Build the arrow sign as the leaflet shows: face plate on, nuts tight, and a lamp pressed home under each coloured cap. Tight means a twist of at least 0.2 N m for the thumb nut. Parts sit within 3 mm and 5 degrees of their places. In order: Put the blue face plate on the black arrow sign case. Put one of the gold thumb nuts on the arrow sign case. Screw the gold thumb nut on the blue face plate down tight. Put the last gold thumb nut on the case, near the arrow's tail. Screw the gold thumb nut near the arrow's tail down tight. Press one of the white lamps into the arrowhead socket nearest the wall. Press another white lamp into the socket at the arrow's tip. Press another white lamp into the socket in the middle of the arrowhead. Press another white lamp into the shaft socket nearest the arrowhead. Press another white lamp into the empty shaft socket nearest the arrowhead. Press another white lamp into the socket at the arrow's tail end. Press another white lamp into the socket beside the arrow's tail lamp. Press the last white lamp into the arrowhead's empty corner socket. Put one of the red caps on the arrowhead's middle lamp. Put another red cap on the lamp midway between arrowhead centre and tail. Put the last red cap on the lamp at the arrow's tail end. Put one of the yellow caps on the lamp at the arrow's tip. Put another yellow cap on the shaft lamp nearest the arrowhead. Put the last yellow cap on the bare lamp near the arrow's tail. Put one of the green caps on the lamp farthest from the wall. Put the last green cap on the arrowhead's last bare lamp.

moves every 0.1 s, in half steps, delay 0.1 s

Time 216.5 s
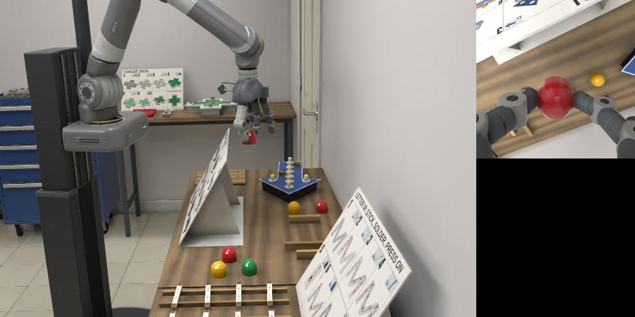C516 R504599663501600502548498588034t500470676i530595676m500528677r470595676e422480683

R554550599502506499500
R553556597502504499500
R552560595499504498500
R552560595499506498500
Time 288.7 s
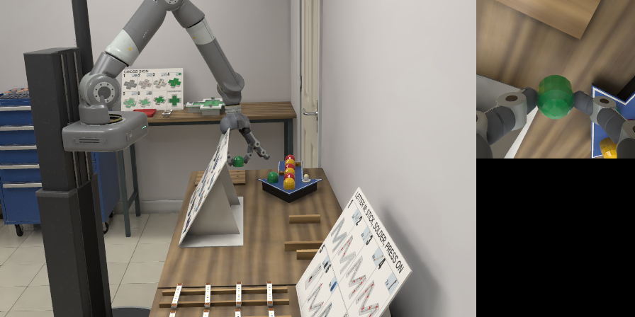C516 R497642747507599490592497538035t500469675i530605672m500527678r470602674e438492729

R625498516502458499500
R624500494502458499500
R622500475502458499500
R618500455501458497500
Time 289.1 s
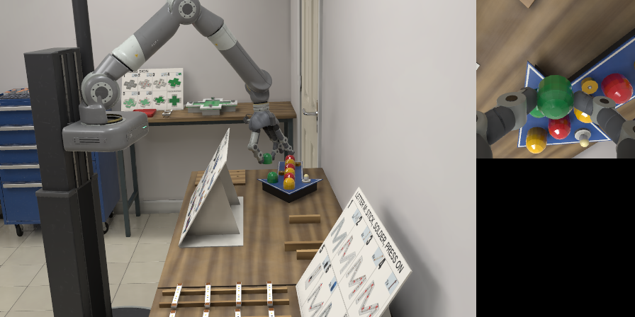C516 R521641750509599492578498563035t500469675i530605672m500527678r470602674e452503724

R613500440501460497500
R607502434501464497500
R596508439501468497500
R566520456501478497500
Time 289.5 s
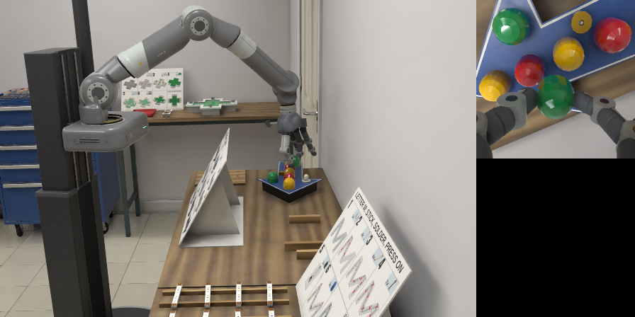C516 R546642738511599495555498583035t500469675i530605672m500527678r470602674e463515713

R537530475501486497500
R514522492
R504508498499498498500
hold
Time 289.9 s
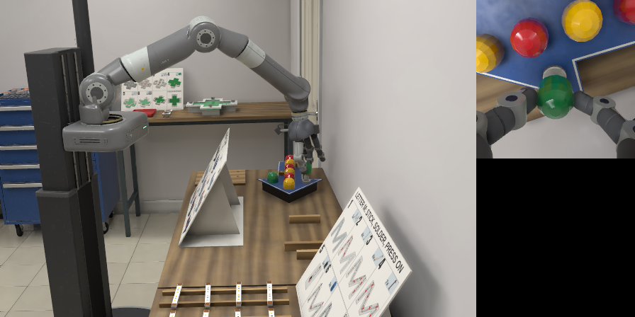C516 R556647732512599497545497589035t500469675i530605672m500527678r470602674e469524708

hold
hold
R498514501
R498528501
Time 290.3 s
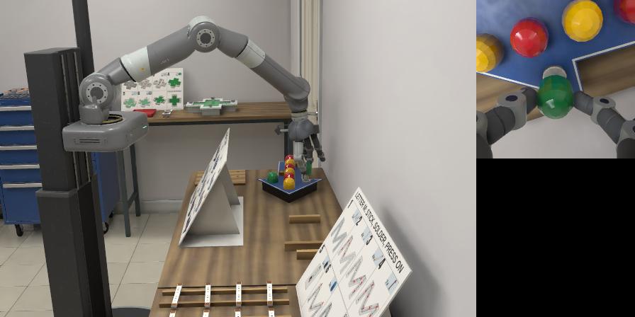C516 R556647732512599497545497589035t500469675i530605672m500527678r470602674e469524708

R500532500
R500528500
R500524500
R500520500
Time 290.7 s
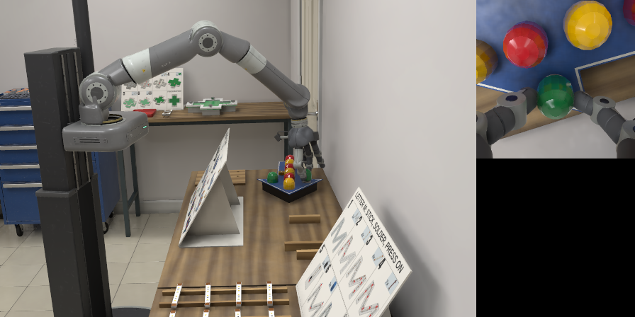C516 R556654732512599497545497589035t500469675i530605672m500527678r470602674e470528709

R500518500
R498516501
R498514501
Rt500518495m500472490
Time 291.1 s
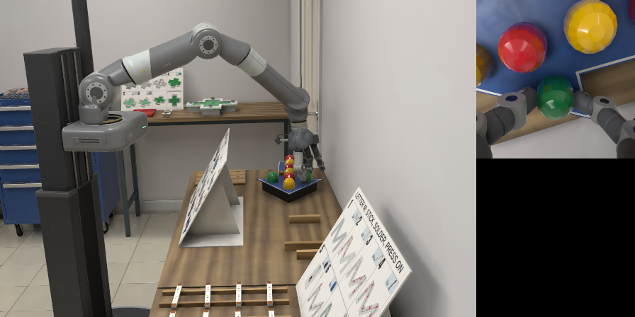C516 R556656732513599497545497589035t500469675i530605672m500527677r470602674e471529709

hold
R500512500
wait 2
R498502501
R498494501
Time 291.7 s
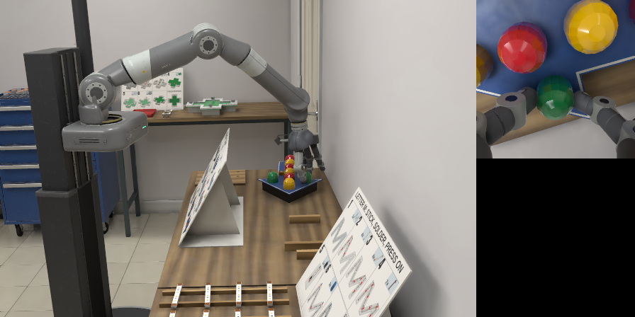C516 R556656732513599497545497589035t500469675i530605672m500527677r470602674e471530709

R500494500
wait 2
Rt500509497m500486496r500503498
Rt500500499m500499500r500501500
Rt500499500m500501500
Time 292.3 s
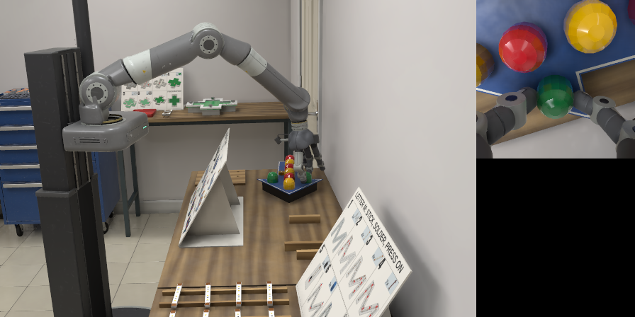C516 R556656732512599497545497589036t500469675i530605672m500528678r470601675e471529709

R500496500500498500500t500498500m500503500
Rt500497500m500503500
R497496499t500492500i500506496m500509500r500507496
R497480499t500489500i500510493m500510500r500513491
